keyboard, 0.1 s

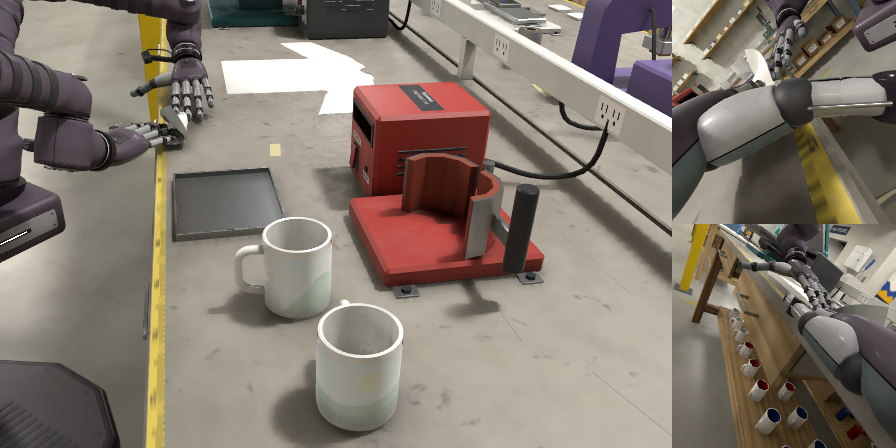R -366 543 1074, 0 90 43, 31 -41 86, 32, tips 61 118 82, 27 160 110, 4 171 116, -18 161 111, -41 136 96. L -300 533 1316, 15 93 -35, -14 37 92, 114, tips 127 22 46, 27 -163 106, 4 -171 116, -17 -155 119, -41 -136 96. Camera 1366, 1 50 87, 100 -3 0

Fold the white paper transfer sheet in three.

R> x1 L> f1
